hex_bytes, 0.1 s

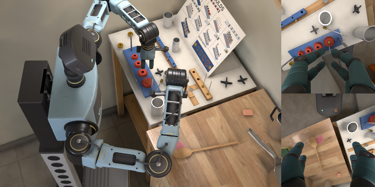R 129 1299 737, 0 100 0, -2 0 100, 112, tips 19 -66 131, 19 66 131, -19 66 131, -19 -66 131. L 36 1380 1021, 0 100 1, -3 1 -100, 14, tips 18 15 131, 19 -15 131, -19 -15 131, -19 15 131. Base. Camera 1550, 0 85 53, 100 0 0

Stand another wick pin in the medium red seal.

80080080080080080000080080080080080080080080080080080080080288E7F68007FD5C9E1C800800800800800800800800800800800800800800800
